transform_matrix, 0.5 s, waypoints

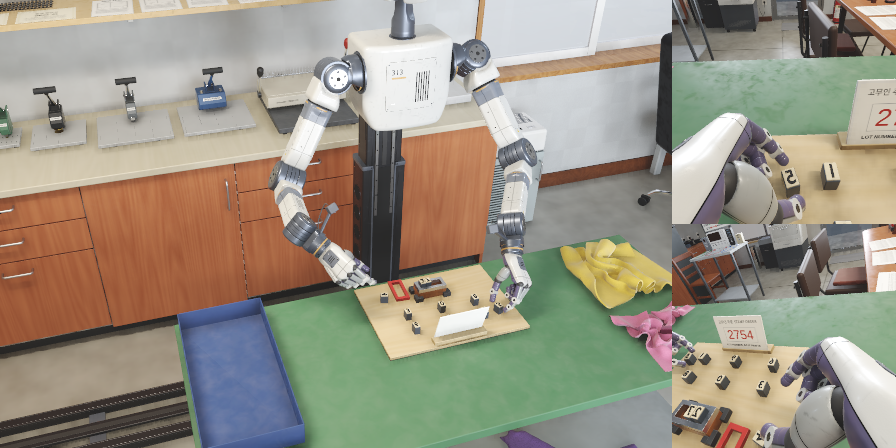R 558 -283 128, 0 77 -64, 100 0 0, 27, tips 15 18 124, 15 76 125, 6 44 74, -10 40 66, -21 39 60. L 680 56 39, 15 -54 -83, -96 -28 0, 21, tips 15 -22 124, 15 -72 126, 7 -44 75, -10 -40 66, -21 -39 60. Base. Camera 1942 -804 1260, -80 25 -55, 30 95 -1
right matrix: 0.003 1.000 0.002 0.558 0.643 -0.004 0.766 -0.283 0.766 -0.001 -0.643 0.128; gripper: 0.027; thumb: 0.015 0.018 0.124; index: 0.015 0.076 0.125; middle: 0.006 0.044 0.074; ring: -0.010 0.040 0.066; little: -0.021 0.039 0.060
left matrix: 0.231 -0.961 0.154 0.680 -0.796 -0.278 -0.537 0.056 0.559 0.001 -0.829 0.039; gripper: 0.021; thumb: 0.015 -0.022 0.124; index: 0.015 -0.072 0.126; middle: 0.007 -0.044 0.075; ring: -0.010 -0.040 0.066; little: -0.021 -0.039 0.060
base: 0.000 0.000 0.000

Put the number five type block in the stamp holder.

right matrix: 0.003 1.000 0.002 0.558 0.642 -0.004 0.766 -0.283 0.766 -0.001 -0.642 0.128; gripper: 0.028; thumb: 0.014 0.017 0.124; middle: 0.006 0.044 0.075; ring: -0.010 0.040 0.067
left matrix: 0.231 -0.960 0.156 0.681 -0.797 -0.279 -0.536 0.056 0.558 0.000 -0.830 0.037; gripper: 0.014; thumb: 0.015 -0.027 0.124; index: 0.015 -0.067 0.126; middle: 0.006 -0.044 0.074; ring: -0.010 -0.040 0.067; little: -0.021 -0.039 0.059
